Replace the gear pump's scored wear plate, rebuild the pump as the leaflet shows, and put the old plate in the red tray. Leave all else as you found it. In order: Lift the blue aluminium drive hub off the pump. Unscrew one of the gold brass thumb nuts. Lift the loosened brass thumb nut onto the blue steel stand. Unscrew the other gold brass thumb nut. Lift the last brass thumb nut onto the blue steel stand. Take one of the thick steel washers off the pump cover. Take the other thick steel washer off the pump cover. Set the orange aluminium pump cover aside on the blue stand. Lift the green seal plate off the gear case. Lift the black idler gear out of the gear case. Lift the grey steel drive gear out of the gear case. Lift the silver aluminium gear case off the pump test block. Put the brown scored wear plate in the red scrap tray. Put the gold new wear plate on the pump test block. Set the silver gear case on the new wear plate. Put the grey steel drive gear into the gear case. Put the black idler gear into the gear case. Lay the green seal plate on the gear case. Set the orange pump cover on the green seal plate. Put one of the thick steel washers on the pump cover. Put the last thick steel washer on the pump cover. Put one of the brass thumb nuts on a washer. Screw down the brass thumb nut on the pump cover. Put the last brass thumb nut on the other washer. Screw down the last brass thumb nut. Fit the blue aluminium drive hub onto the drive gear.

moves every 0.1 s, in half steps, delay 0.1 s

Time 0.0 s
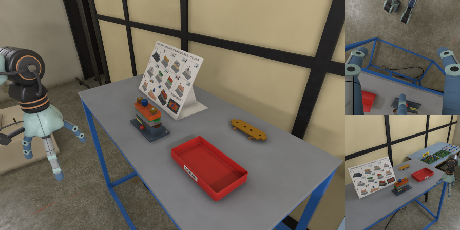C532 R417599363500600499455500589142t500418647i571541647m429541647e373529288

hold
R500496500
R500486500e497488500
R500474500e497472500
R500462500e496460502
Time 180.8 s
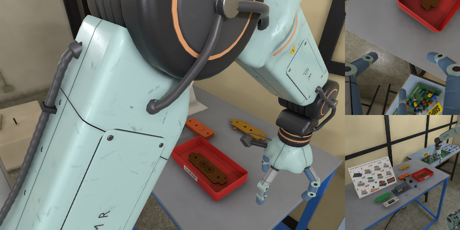C532 R560611338499600500583501556108t500438647i553531646m446531646e501502295

B508468500
B508469500
B507471500
B506473500
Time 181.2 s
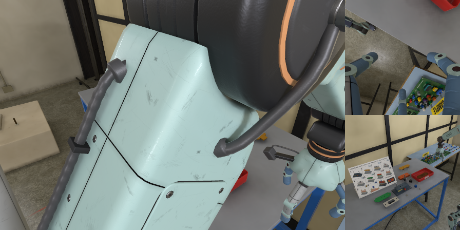C532 R569611327499600500583501556108t500438647i553531646m446531646e510502284

B505475500
B505477500
B505479500
B504482500
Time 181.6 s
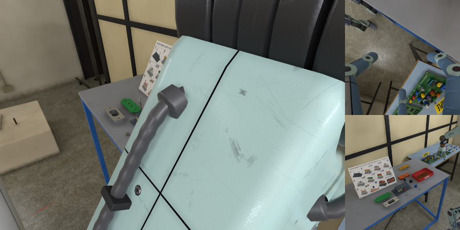C532 R575611320499600500583501556108t500438647i553531646m446531646e515502278

B503485500
B503488500
B503490500
B502493500
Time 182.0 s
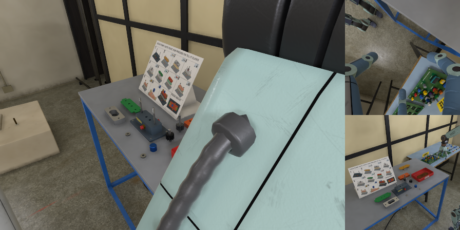C532 R580611315499600500583501556108t500438647i553531646m446531646e520502272

B501496500
B501498500
B504495500
B511489500
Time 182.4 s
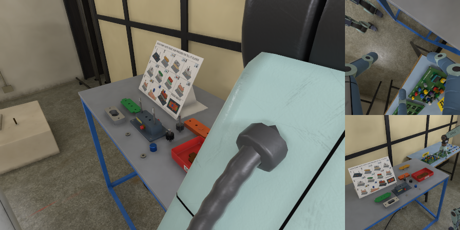C532 R581610314499600500583501556108t500438647i553531646m446531646e522502270

B520482500
B527475500
B532470500
B534468500
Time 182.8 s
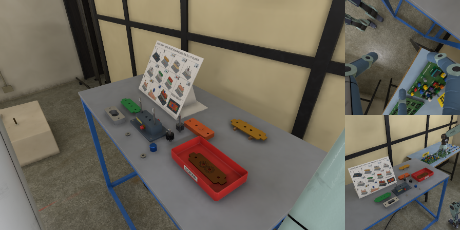C532 R595611310499600500583501556108t500438647i553531646m446531646e536502266

B536467500
B535468500
B532470500
B527474499
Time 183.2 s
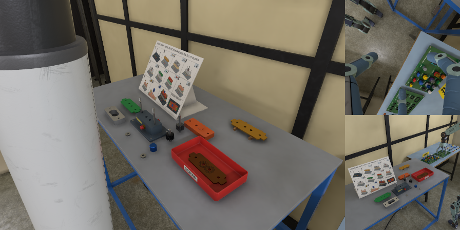C532 R615611304499600500583501556108t500438647i553531646m446531646e555502261

B522479499
B515486500
B508493500
R496498502 B506499500
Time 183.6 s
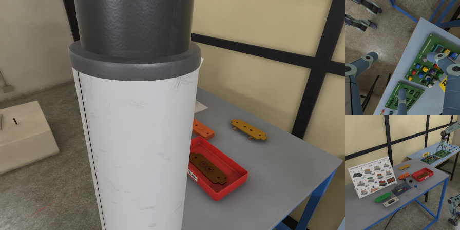C532 R625611301499600500583501556108t500438647i553531646m446531646e565502258

B514502500
B528504500
R507504504500500500500 B541505500
B552505501
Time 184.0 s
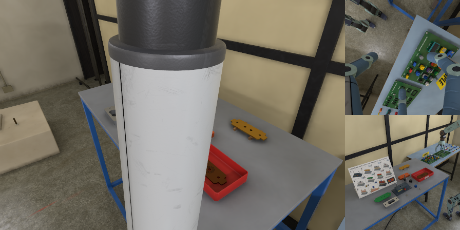C532 R632610307500600500583500556108t500438647i553531646m446531646e573502264

B558506501
B562507500
B562507500
B559506500
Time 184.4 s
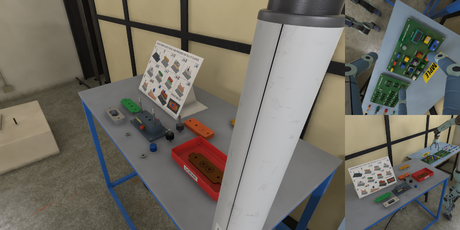C532 R655611322499600500583501556108t500438647i553531646m446531646e595502278

R501500499 B553505500
B544505500
B532504500
B519502500
